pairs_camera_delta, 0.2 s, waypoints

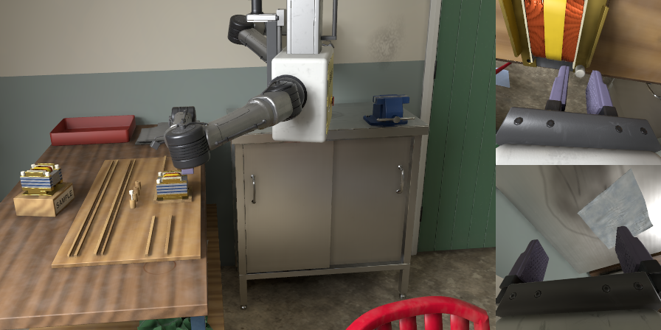R 277 -447 2408, 2 94 35, -21 34 -92, 94. L -198 11 1745, 3 94 35, -9 -35 93, 27. Base. Camera 703, -2 -94 -35

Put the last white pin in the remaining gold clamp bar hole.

R: position x=+0 y=+0 z=+0 | L: position x=-5 y=-13 z=-8 | base forward=+0 left=+0 turn_left=+0.0
